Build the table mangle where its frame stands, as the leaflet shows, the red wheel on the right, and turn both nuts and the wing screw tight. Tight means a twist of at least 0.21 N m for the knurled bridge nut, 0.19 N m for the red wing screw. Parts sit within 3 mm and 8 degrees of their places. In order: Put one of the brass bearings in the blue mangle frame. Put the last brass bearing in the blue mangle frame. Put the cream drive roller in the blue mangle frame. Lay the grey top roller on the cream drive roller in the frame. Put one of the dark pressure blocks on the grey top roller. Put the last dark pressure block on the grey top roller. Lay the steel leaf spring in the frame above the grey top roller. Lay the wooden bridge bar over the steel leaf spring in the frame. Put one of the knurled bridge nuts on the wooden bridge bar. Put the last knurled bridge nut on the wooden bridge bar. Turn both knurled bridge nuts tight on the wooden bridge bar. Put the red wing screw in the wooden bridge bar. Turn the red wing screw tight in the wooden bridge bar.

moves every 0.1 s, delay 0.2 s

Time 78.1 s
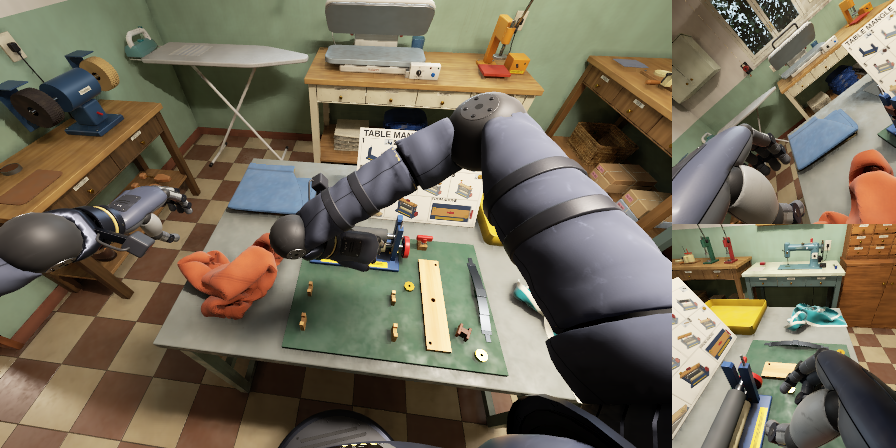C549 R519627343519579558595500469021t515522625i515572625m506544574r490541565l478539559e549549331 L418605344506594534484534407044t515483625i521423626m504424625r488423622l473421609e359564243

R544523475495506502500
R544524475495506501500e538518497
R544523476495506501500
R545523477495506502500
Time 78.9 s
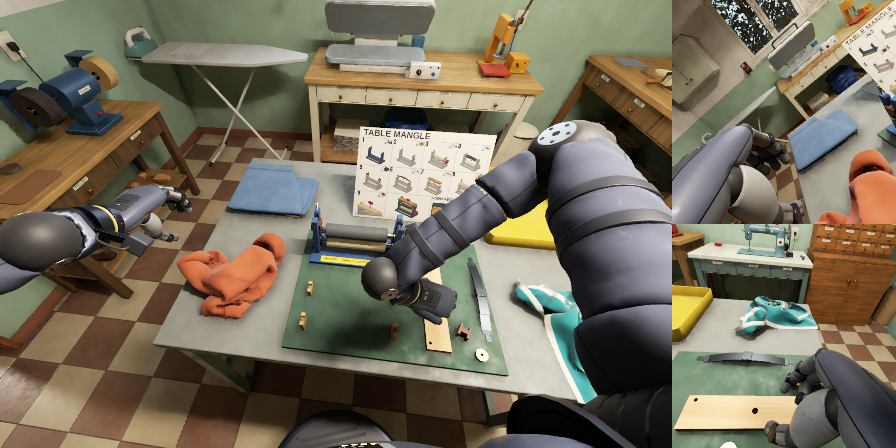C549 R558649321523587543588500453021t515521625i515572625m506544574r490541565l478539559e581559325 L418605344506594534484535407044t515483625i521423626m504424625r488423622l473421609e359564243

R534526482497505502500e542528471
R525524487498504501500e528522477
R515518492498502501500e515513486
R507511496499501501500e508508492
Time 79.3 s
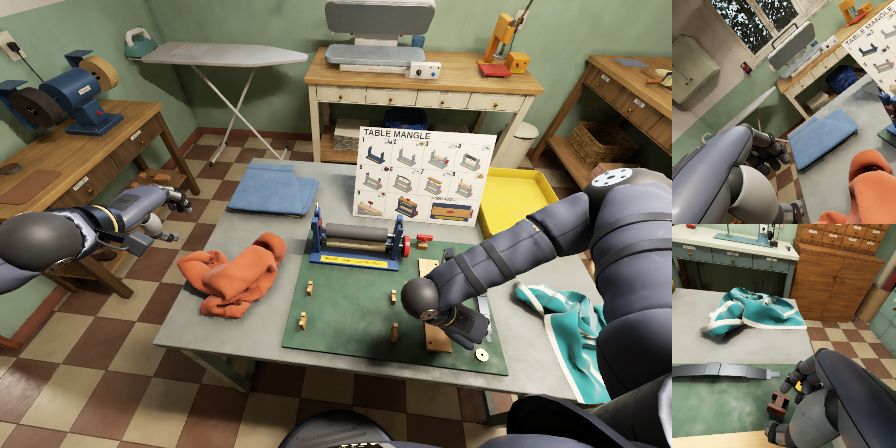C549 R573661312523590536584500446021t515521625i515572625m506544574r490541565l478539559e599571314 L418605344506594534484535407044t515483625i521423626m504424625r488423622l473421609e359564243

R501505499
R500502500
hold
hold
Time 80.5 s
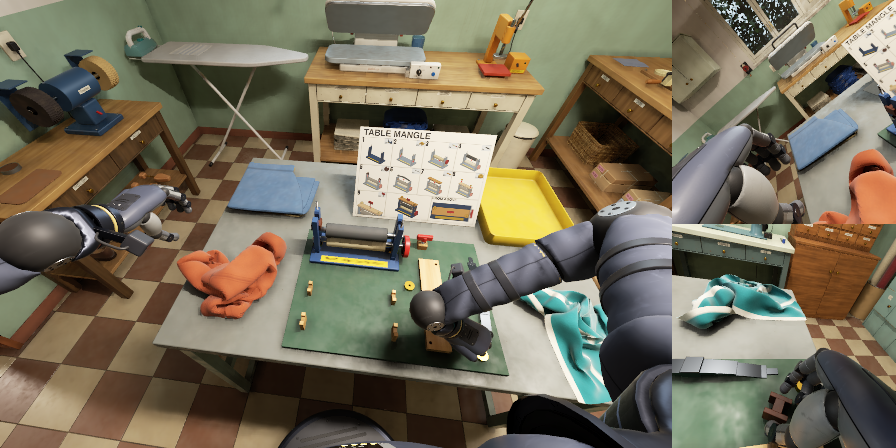C549 R576670311523591533583499445021t515521625i515572625m506544574r490541565l478539559e601578310 L418605344506594534484534407044t515483625i521423626m504424625r488423622l473421609e359564243

hold
R500500500t500506500i500496500
Ri500490500
Rt500507500i500495500
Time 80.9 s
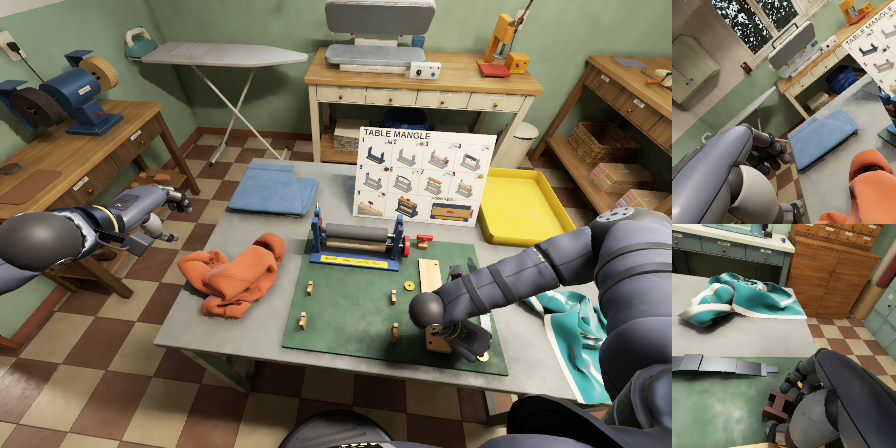C549 R576671310523591533583499445020t515522625i515571625m506544574r490541565l478539559e601579310 L418605344506594534484534407044t515483625i521423626m504424625r488423622l473421609e359564243

Rt500506500i500494500
Rt500505499i500496499
Rt501512496i502487496m500500498r500500498l501501499
Rt502519494i503481494m500500497r500500497l501501497
Rt502520493i503480493m500500497
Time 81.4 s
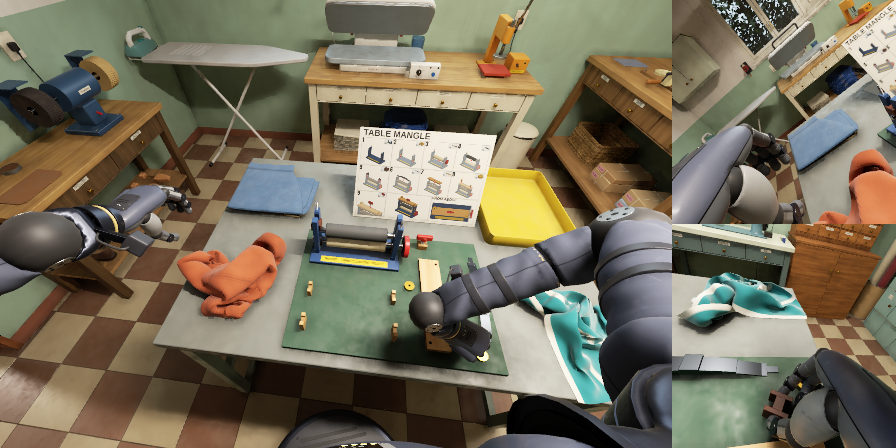C549 R576671310523591534583500445012t515527625i515565626m506544574r490541565l479539559e601578310 L418605344506594534484535407044t515483625i521423626m504424625r488423622l473421609e359564243

Rt502521493i503480493m500500497r500500497
Rm500500497r500500497l500500498
Rt502520494m500500497l500500498
Rm500500497r499500497l500501498
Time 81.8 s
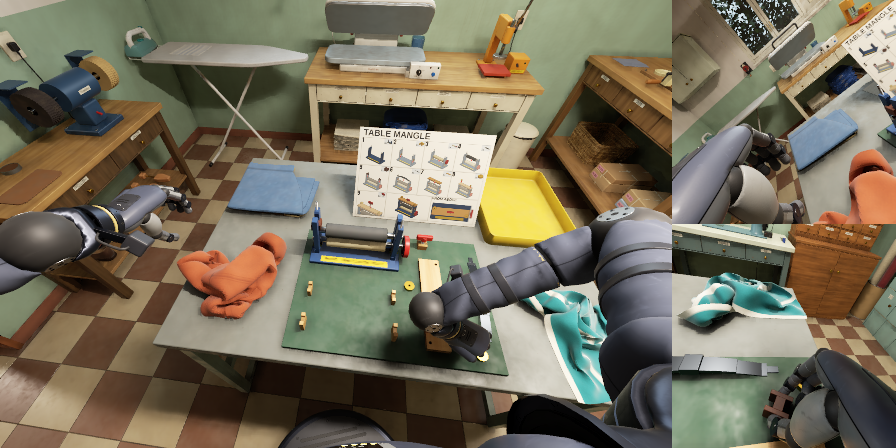C549 R576671310523591533583500445011t515528624i515565625m506544570r490541562l479540556e601578310 L418605344506594534484535407044t515483625i521423626m504424625r488423622l473421609e359564243

hold
R500499500m500500497r500501497l500501498
R500495501
R499490502m500500497r500501498l500501498
R495482508500498500500
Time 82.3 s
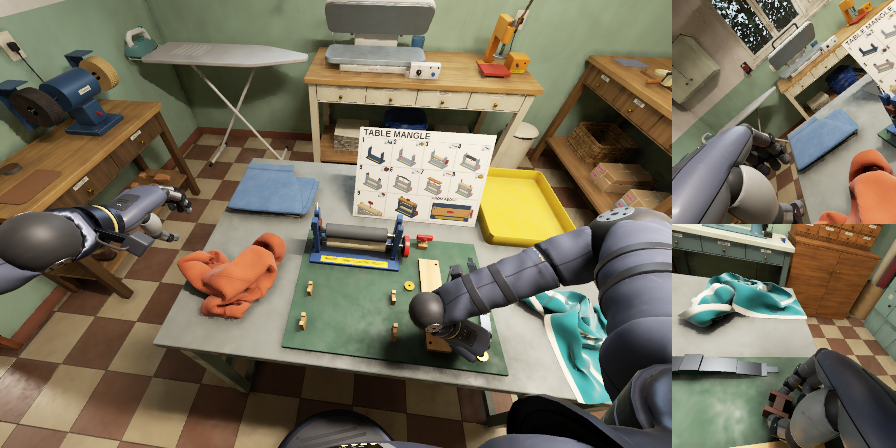C549 R576670311523591533583499445011t515528624i515565625m506544566r490541558l478541553e602578310 L418605344506594534484535407044t515483625i521423626m504424625r488423622l473421609e359564243

R491474516500496500500
R486469524500494500500m500501498r500501499
R482468530500493500500
R480468534500493500500
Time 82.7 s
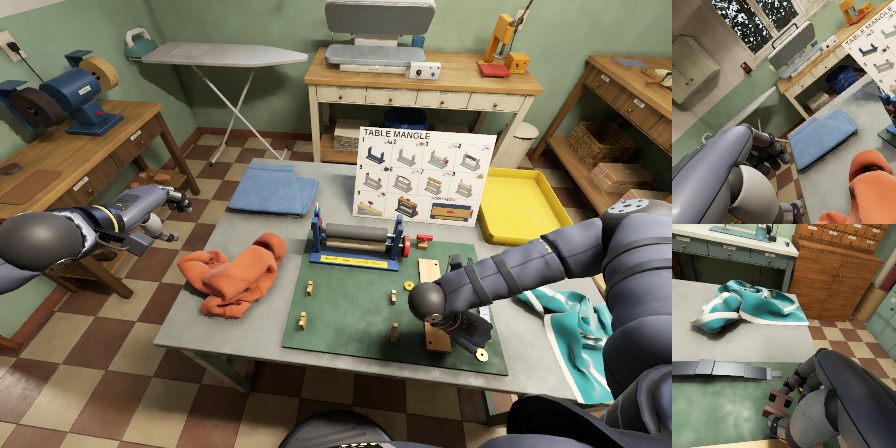C549 R573661316521591534585500448011t515528624i515565625m506544564r490542557l478542552e602572312 L418605344506594534484535407044t515483625i521423626m504424625r488423622l473421609e359564243

R479469536500492500500e487480513
R479470536501492500500e485480513
R479471536501493500500
R479471536500493500500
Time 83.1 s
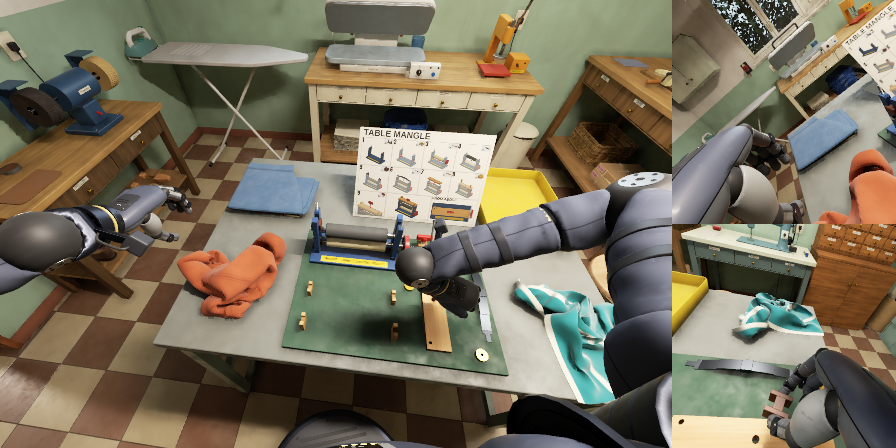C549 R564647331517592537591500459011t515528624i515565625m506545562r490543556l478542551e597563317 L418605344506594534484534407044t515483625i521423626m504424625r488423622l473421609e359564243

R479471536500492500500
R478471537501492500500
R479472537501493500500
R479475536500493500500e481478509
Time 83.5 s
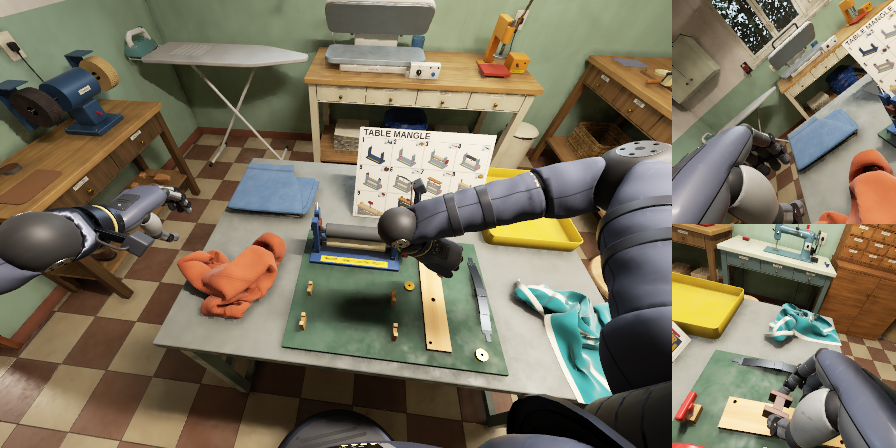C549 R555634347512592538595500469011t515528624i515565625m506545562r490543556l478542551e591556321 L418605344506594534484535407044t515483625i521423626m504424625r488423622l473421609e359564243

R480478535500493500500e478476509
R482487531501494500500e478484508
R485497525501495500500
R490508518500495500500
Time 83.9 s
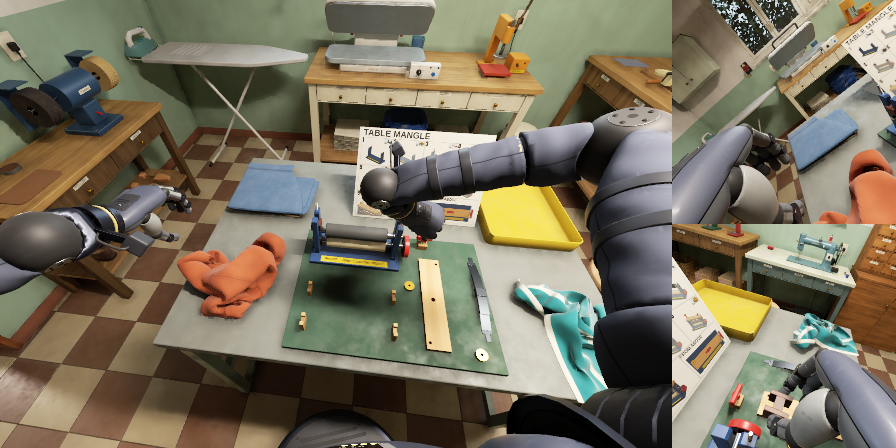C549 R546624363508591540598500479011t515528624i515565625m506545562r490543556l478542551e582548325 L418605344506594534484535407044t515483625i521423626m504424625r488423622l473421609e359564243

R494515511500496500500
R497515505
R499510502501498500500
hold
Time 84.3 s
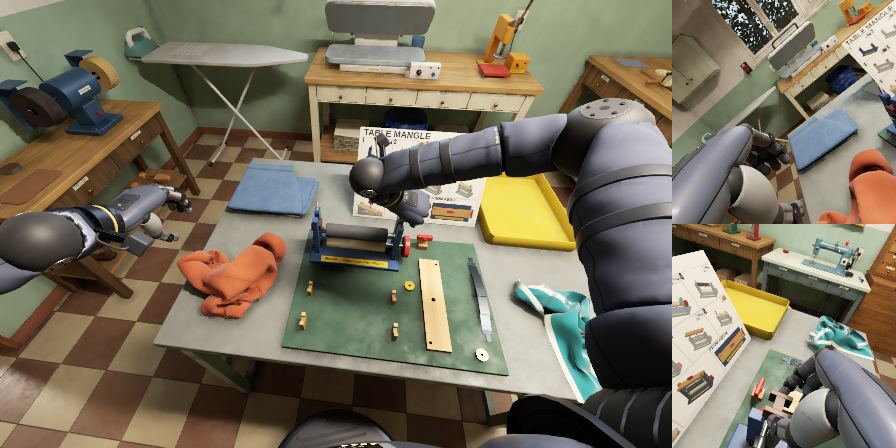C549 R542628370506592540599500485011t515528624i515565625m506545562r490543556l478542551e577550327 L418605344506594534484534407044t515483625i521423626m504424625r488423622l473421609e359564243

R500501499
R500500499500500501500
hold
hold
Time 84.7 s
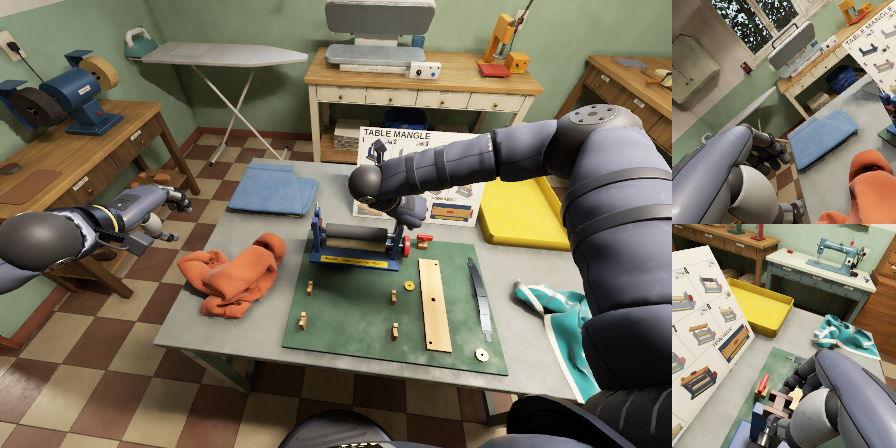C549 R541630371505591541599500487011t515528624i515565625m506545562r490543556l478542551e577551327 L418605344506594534484535407044t515483625i521423626m504424625r488423622l473421609e359564243

R500500501t501518495i503482494l500500499
R500500501500501500500t501517495i503483494
R500501501t501516496i502484495
R500502501
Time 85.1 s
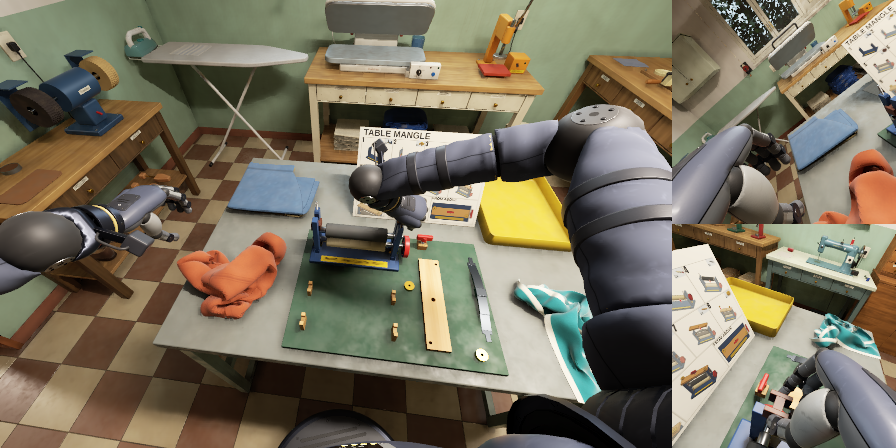C549 R541630371505591540599501487012t515528624i515565625m506545562r490543556l478542551e577551327 L418605344506594534484535407044t515483625i521423626m504424625r488423622l473421609e359564243

R500505500t501515496
R500509500i502485496
R500513500501500500500
R499515499503500499500
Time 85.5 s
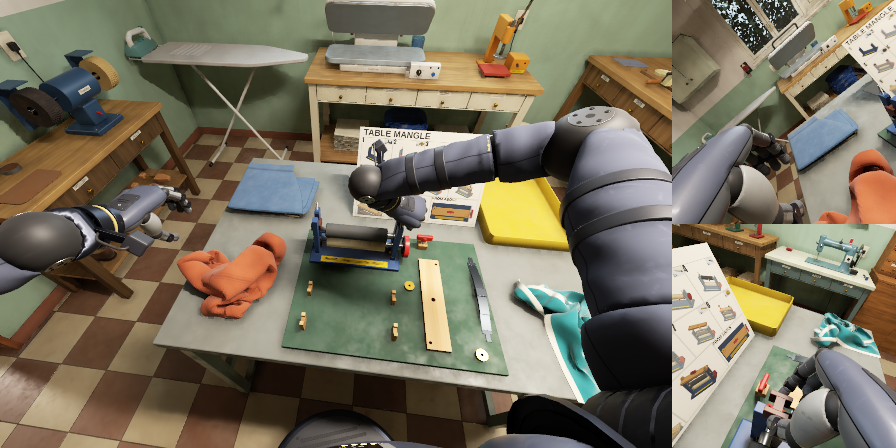C549 R541632371505591540599501486012t515528624i515565625m506545562r490543556l478542551e577552327 L418605344506594534484535407044t515483625i521423626m504424625r488423622l473421609e359564243

R499515498507500499500
R500514498511500499500
R500514497515500498500
R500515497517500498500
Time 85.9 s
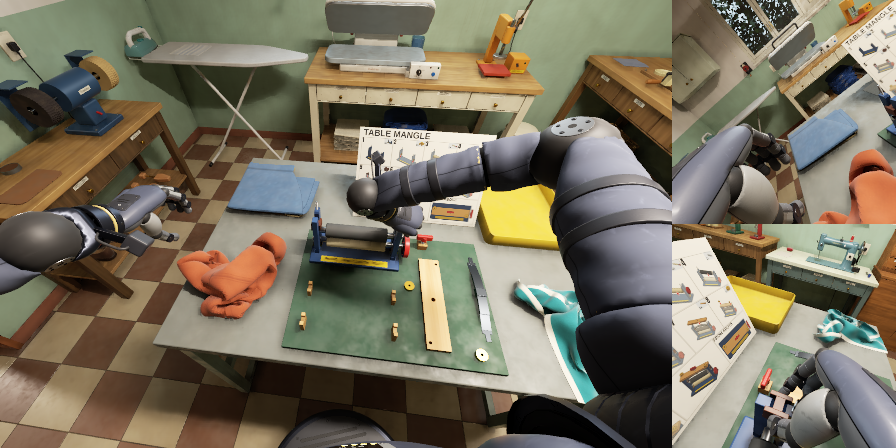C549 R541638371506588547599500486012t515528624i515565626m506545562r490543556l478542551e575557328 L418605344506594534484535407044t515483625i521423626m504424625r488423622l473421609e359564243

R500516498516500498500
R500515498513500498500
R499513499508500499500
R500510500t501511497i502490497
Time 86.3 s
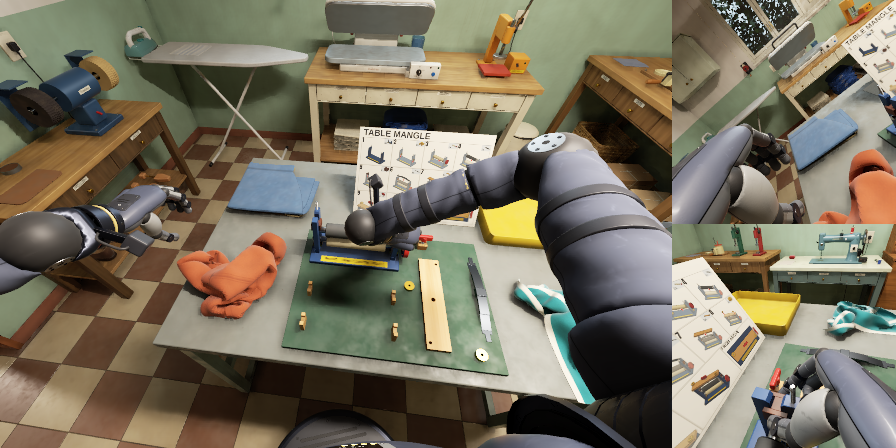C549 R541644371509574567599500486011t515529624i515563625m506545561r490543556l478542551e571564329 L418605344506594534484535407044t515483625i521423626m504424625r488423622l473421609e359564243

Rt500504499i500496499
Rt500499500i500500499
Rt500498500i500502500
Rt500497500i500503500
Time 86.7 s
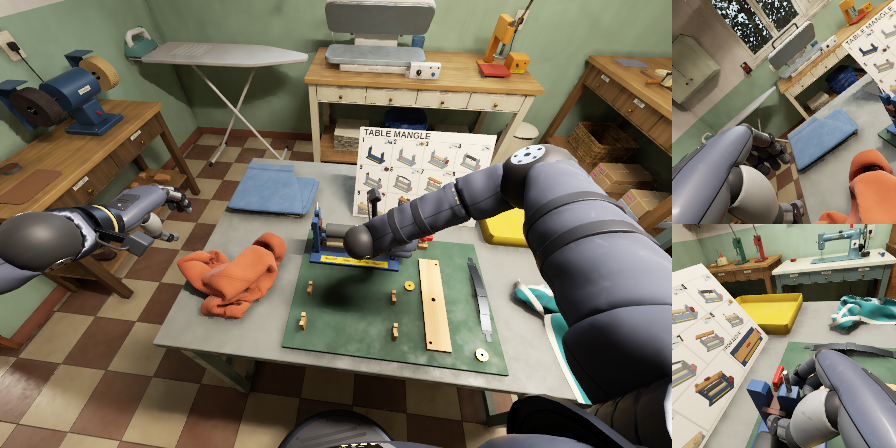C549 R541646371510571570599500486012t515528624i515564625m506545562r490543556l478542551e570566329 L418605344506594534484535407044t515483625i521423626m504424625r488423622l473421609e359564243

Rt500496500i500504500
Rt500496500i500505500m500501503r500500503l501499504
Rt500496500m500499506r500499504l500499503
Rt500494500i500503500m500500507r500498507l501498506
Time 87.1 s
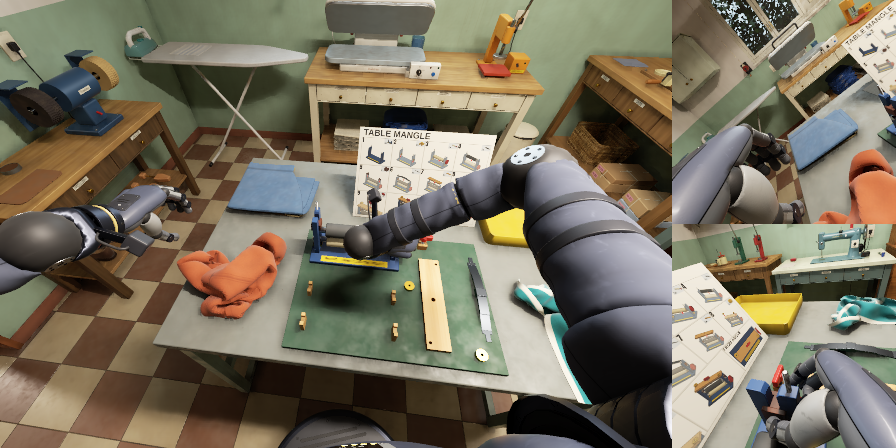C549 R541647370510571570599500486016t515525624i515568625m506545562r490543556l478542551e570566328 L418605344506594534484534407044t515483625i521423626m504424625r488423622l473421609e359564243

R499499497t500494500m500498509l500499503
R499498495t500493500m500499508r500500504l500500503
R499498496r500500502l500500502
R499499498t499494500r500500502
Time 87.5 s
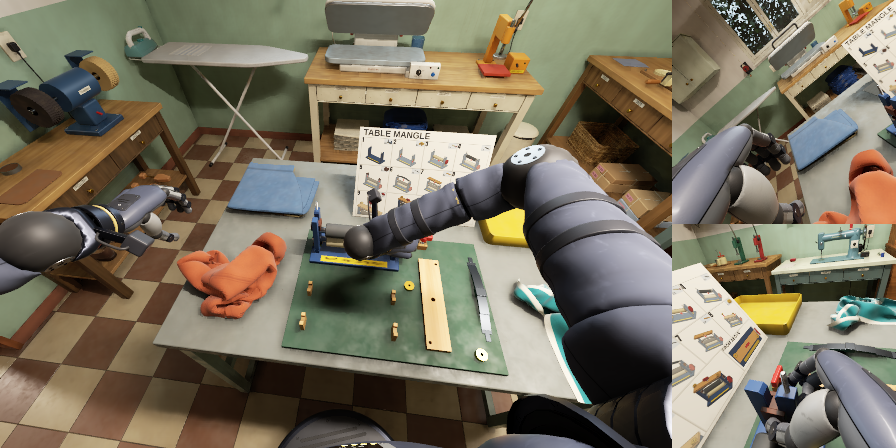C549 R541646369510571570599500486020t516522624i515572625m507543572r490541563l478540556e570565328 L418605344506594534484535407044t515483625i521423626m504424625r488423622l473421609e359564243

Rt498495501l500500502
Rt498496501r500500502l501500501
R499500499l501500501
R499498496
R498494490r500499500
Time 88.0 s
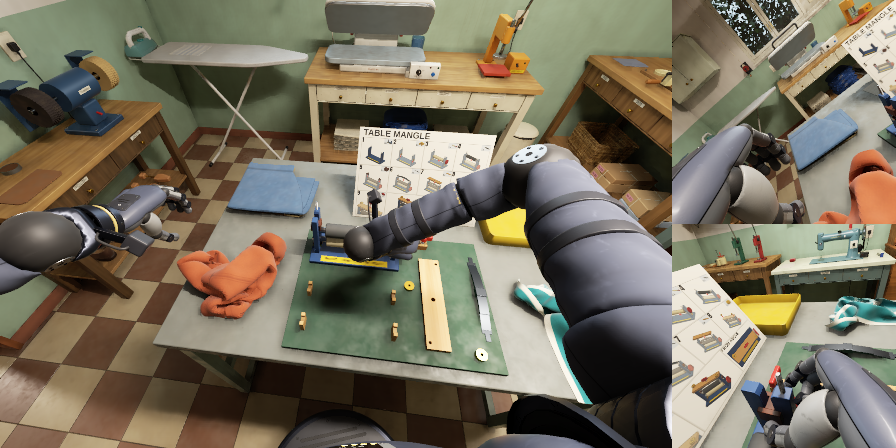C549 R541646369510571570599500486022t516521624i515572625m506543574r490541566l479540559e570565329 L418605344506594534484535407044t515483625i521423626m504424625r488423622l473421609e359564243

R497488483t498497500
R498484478t500503500
R499484480t501504500
R499487486t501504500
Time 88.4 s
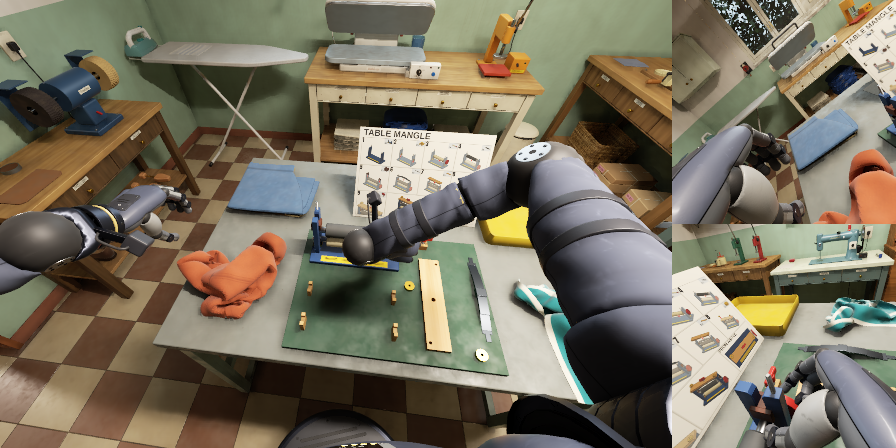C549 R540641362510571570599500486025t514518625i515572625m506543574r490540566l479539559e572563328 L418605344506594534484534407044t515483625i521423626m504424625r488423622l473421609e359564243

R499493493
hold
R500500500
hold
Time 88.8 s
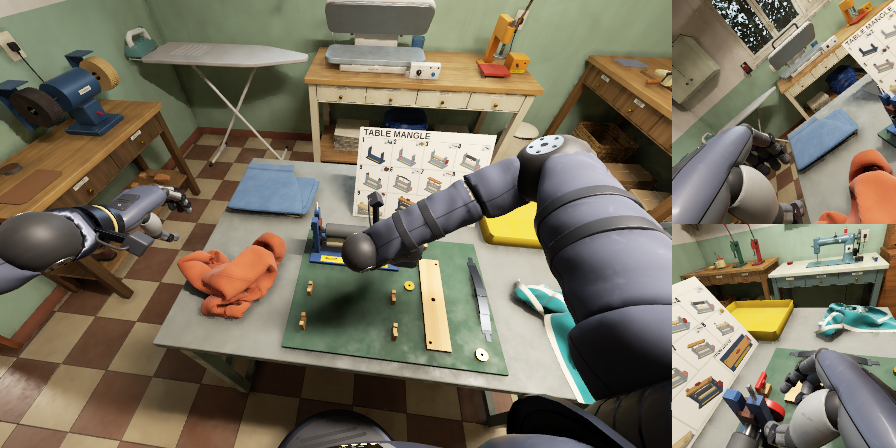C549 R540638358510571570599500486021t515521625i515572625m507543574r490540566l479539559e572562328 L418605344506594534484535407044t515483625i521423626m504424625r488423622l473421609e359564243

hold
Rt500497500i500505501m499500504
Rt500487502i501514502m499504522
Rt500475501i503525501m498527543
Rt500471498i507526498m499552545
Rt500479497i506520497m499552529
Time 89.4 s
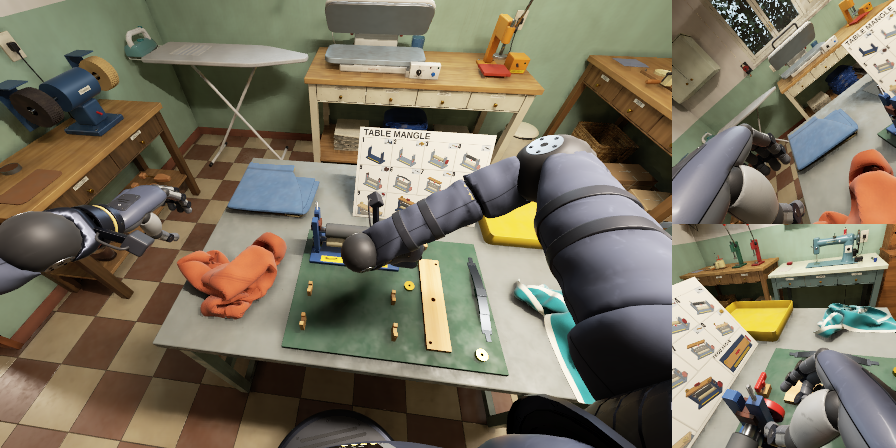C549 R540638358510571570599500486043t515509627i516586627m505547597r490540566l479539559e572562328 L418605344506594534484535407044t515483625i521423626m504424625r488423622l473421609e359564243

Ri506510498m502540509
Rm502519500
hold
Rt500499500
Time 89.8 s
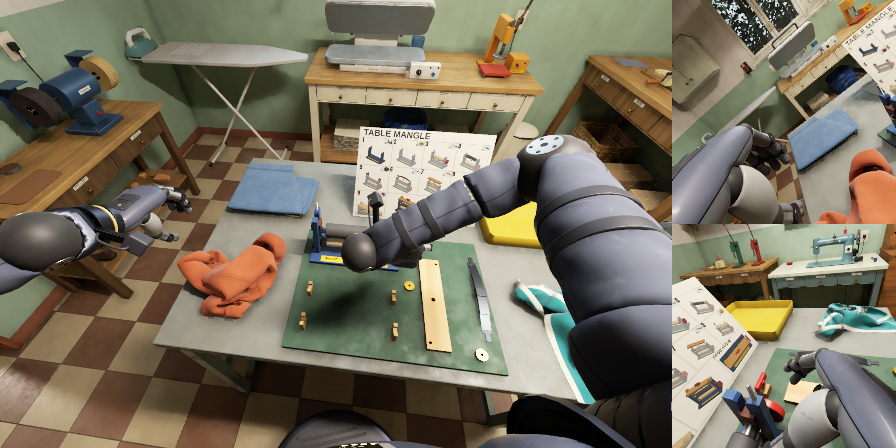C549 R540638358510571570599500486096t515489623i523606624m505601626r490540566l479539559e572562328 L418605344506594534484535407044t515483625i521423626m504424625r488423622l473421609e359564243

Rm500501500
hold
hold
R503500498499500500500
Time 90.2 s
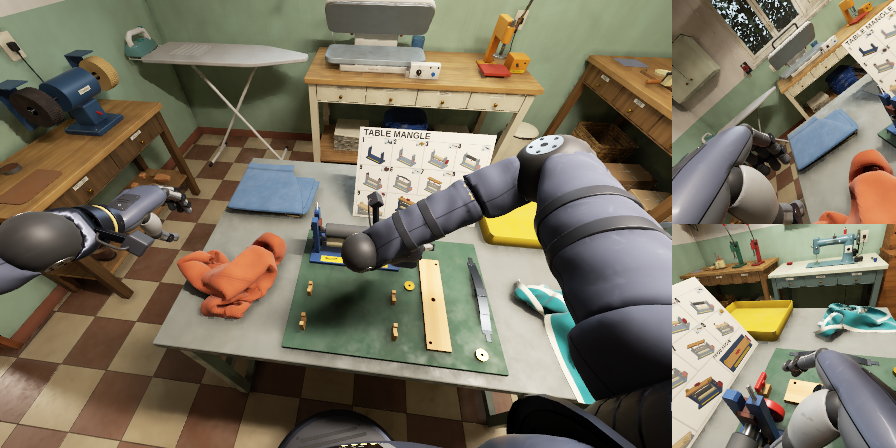C549 R540638358510571570599500486096t515488623i524604625m506606625r490540566l479539559e572562328 L418605344506594534484535407044t515483625i521423626m504424625r488423622l473421609e359564243

R507499496497500500500t500502501i500499500m500499500
R517501491494500501500t500504501
R528504486490500502500t500508503i500498501m500496501r500501499l500500499
R539509485486500502500t500507501i500496499m500492500r500501500l500500501
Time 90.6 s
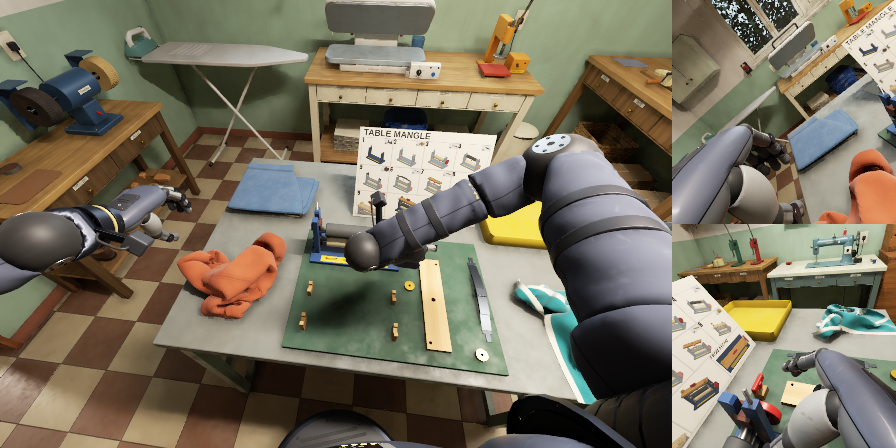C549 R543638356509574566599500486096t515490624i524600626m506606625r490540566l479539559e577560327 L418605344506594534484534407044t515483625i521423626m504424625r488423622l473421609e359564243

R546513485484500502500t500506500i500493499m500488500
R548517486483500502500t500509500i500492499m500489500r500500501
R548519487482500502500t500507499i500490499m500488500e544502472
R547520488482500502500t500507499i500489500m500488500e543509468
